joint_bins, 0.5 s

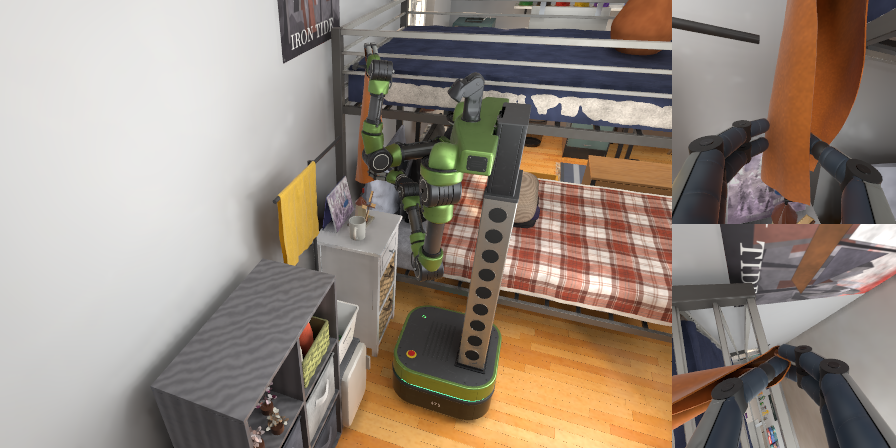R joints -38 82 106 -100 -103 -8, 487 -196 1570, 45 -78 43, -22 37 91, 0, tips 0 -5 145, 12 3 147, -12 3 147. L joints -58 0 131 -6 -37 91, 452 -174 1050, 97 -24 9, -24 -97 0, 32, tips 0 25 145, 12 -24 147, -12 -24 147. Torso joints 468. Camera -140 1653 1985, 33 -77 -54, -93 -38 -3

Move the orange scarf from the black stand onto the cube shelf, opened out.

128 128 128 128 128 128 0 128 128 128 128 128 128 128 128 128 128 128 128 128 128 128 30 128 121 128 128 134 128 128 134 128 128
